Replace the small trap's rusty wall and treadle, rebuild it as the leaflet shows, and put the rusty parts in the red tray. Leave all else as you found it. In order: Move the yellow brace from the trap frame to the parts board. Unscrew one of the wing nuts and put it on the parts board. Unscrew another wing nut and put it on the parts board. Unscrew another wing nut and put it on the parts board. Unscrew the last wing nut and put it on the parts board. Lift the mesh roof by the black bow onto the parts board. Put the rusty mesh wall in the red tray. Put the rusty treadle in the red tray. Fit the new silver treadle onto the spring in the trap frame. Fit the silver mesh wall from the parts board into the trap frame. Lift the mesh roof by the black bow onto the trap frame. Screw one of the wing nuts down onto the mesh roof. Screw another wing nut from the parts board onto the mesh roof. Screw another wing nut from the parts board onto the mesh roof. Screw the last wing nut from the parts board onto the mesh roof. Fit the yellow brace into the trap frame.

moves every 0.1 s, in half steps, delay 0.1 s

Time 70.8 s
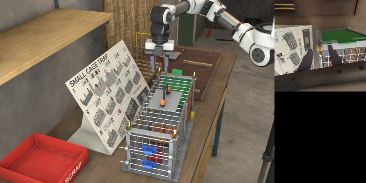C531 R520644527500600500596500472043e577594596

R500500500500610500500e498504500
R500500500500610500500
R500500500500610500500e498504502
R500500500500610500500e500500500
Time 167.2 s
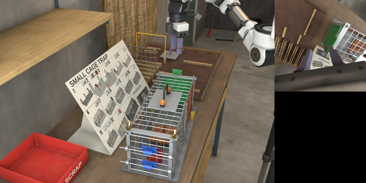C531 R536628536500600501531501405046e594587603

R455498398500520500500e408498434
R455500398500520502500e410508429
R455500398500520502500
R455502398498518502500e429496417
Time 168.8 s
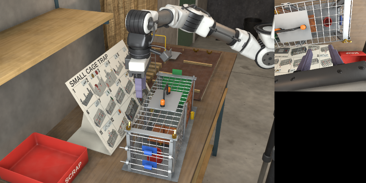C531 R499628455501600501477501403046e547591528

R460528412500510502500
R468536429500508502500
R479540458
R488536483
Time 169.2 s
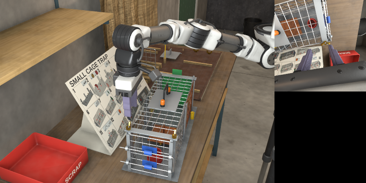C531 R491634437501600501470501405046e549597502

R494524501
hold
hold
hold
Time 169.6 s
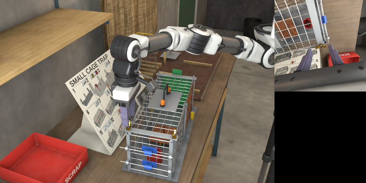C531 R490639435500600500469500405046e549600500

R498504500
R498508498
R498514498
R500518498
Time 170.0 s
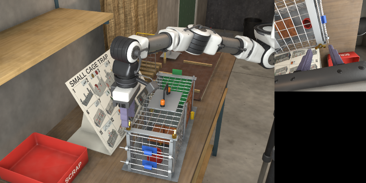C531 R489640434500600500469500405046e549600500

R500520500
R500520500
R498516500
R498510500
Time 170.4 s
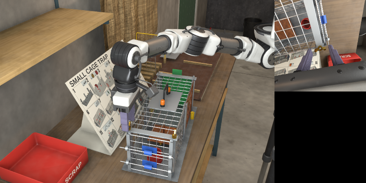C531 R489644434500600500469500405046e548602501

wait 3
R500500500500500500460
R500500500500500500460
R500500500500500500460
hold
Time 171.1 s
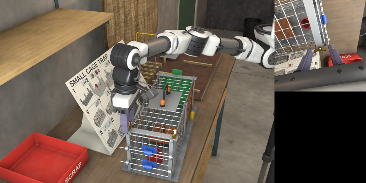C531 R489645434500600500469500405045e547602502

R500500498500500500468
hold
hold
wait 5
R500500498500482500500
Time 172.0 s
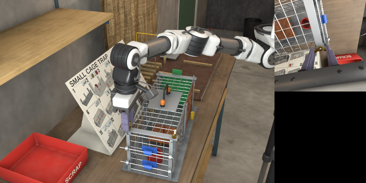C531 R489645435500600500469500405031e548602502

R500500498500462500500
R500500498500450500500
R500500498500450500500
R500500498500450500500
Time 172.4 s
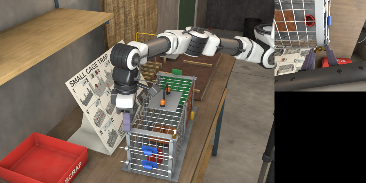C531 R489645434500600500494500400031e547602502

R500500498500452500500
R500500500500468500500
hold
hold
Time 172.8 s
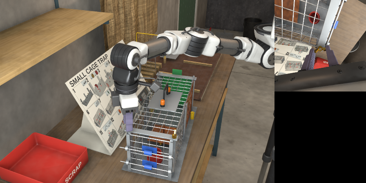C531 R489645434500600500521500402031e547603502

R500500498500478500500
R500500498500452500500
R500500500500426500500
R500500500500408500500
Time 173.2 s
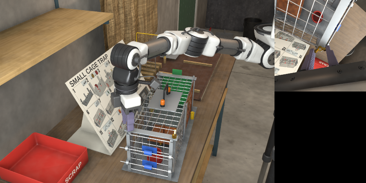C531 R489645434500600500541500409031e547603502

R500500500500400500500
R500498500500398500500
R500498500500398500500
R500498502500396500500
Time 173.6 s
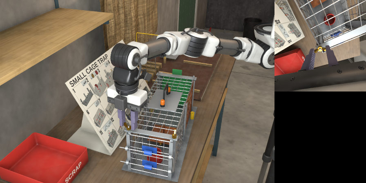C531 R489645434500600500590500457031e547604502

R498498502500396500500
R498498502502398500500
R498498502502398500500
R498500502500398500500
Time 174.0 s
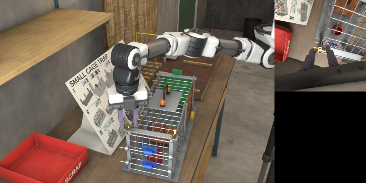C531 R490645434500600500596500528031e547604502

R498500502500396500500
R496500502500396500500
R496500502500398500500
R496500500500398500500
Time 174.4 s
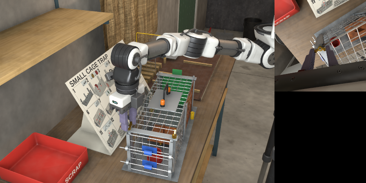C531 R490644434500600500552500585031e547605502

R496500500500398500500
R496500500500400502500
R496500500500416502500
R496500498500436502500
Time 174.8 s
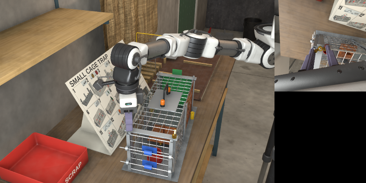C531 R490644435500600500484500599031e546605502

R496500498500464502500
hold
R496500498500498502500
hold
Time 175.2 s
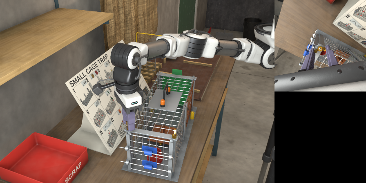C531 R490644435500600500462500593031e546605502

R500500500500500500500
hold
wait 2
R500500498500502500514
R500500500500502500512
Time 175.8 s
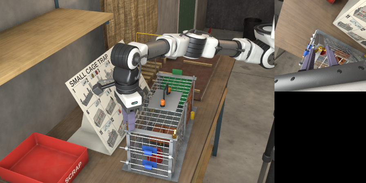C531 R490644435500600500462500593031e546605502

R500500500500500500500
hold
R500500498500502500500
R498500498500520502500
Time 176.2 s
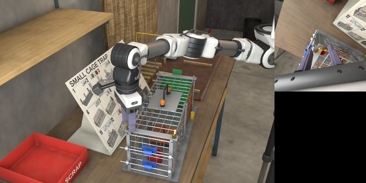C531 R490644435500600500462500593043e546605502

R496500498500544502500
R496500500500572500500
R500500500500594500500
R500500500500606500500
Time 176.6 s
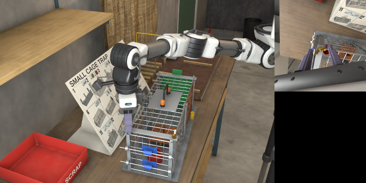C531 R489644434500600500499500600043e547605501

R500498500500608500500
R500500500498610500500
R502500498500610500500
R500500500500610500500
